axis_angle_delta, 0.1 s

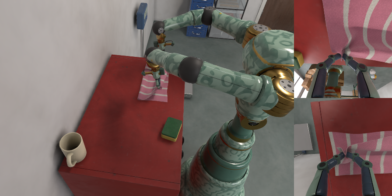R 417 -294 972, -21 0 -98, 0 100 0, 0, tips 0 -1 95, 0 9 96. L 417 -67 973, -21 0 -98, 0 -100 0, 0, tips 0 3 98, 0 -8 97. Camera 369 668 1660, 10 -68 -73, -99 -15 1

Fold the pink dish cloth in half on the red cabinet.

right position: -0.9 -0.3 -1.7; rotation: -0.34 -0.75 0.56 0.2; thumb: 0.0 0.6 -0.3; index: 0.0 -1.1 -0.5
left position: -1.0 -0.1 -1.7; rotation: -0.90 -0.38 0.20 0.1; gripper: 0.0; thumb: 0.0 -1.1 -0.6; index: 0.0 1.6 -0.8
